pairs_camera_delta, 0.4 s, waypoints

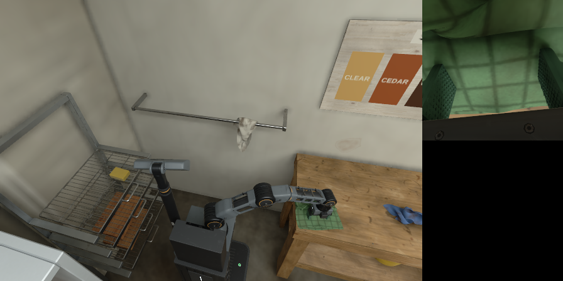R 609 431 1288, 5 72 69, 100 -3 -4, 89. Camera 2147, -5 -72 -69

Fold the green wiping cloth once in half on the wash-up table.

position x=+5 y=-3 z=+9 rotation rx=-0.8 ry=-10.2 rz=-9.7 grip=+1
